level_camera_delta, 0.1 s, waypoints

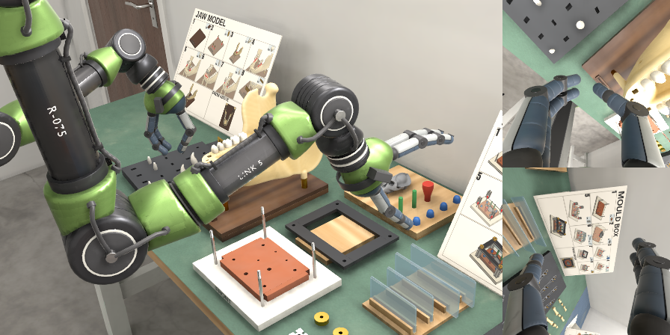R 216 548 883, 81 48 34, 41 -87 27, 126, tips 0 -75 146, 12 74 147, -12 74 147. L -238 658 1286, 0 100 0, 97 0 -22, 18, tips 0 19 145, 12 -16 146, -12 -17 146. Base. Camera 809, -5 49 87, 100 10 0

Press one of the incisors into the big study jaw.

R500500501500499501500t500500500i500500500m500500500 L438541539501490501500t500499500i500500500m500500500 B500500500
